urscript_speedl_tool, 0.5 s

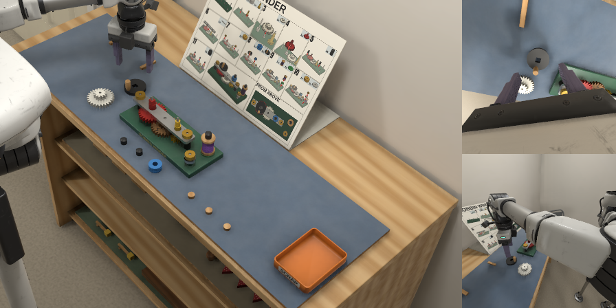R -187 1140 1402, 0 100 0, 95 0 -31, 73. Base. Camera 1235, 4 72 69, 100 -5 0

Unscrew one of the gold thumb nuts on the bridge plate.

speedl(in_tool([-0.039, 0.028, -0.042, 0.00, 0.00, 0.66]), a=5)
rq_move(109)
set_base([0.000, 0.000, 0.000])
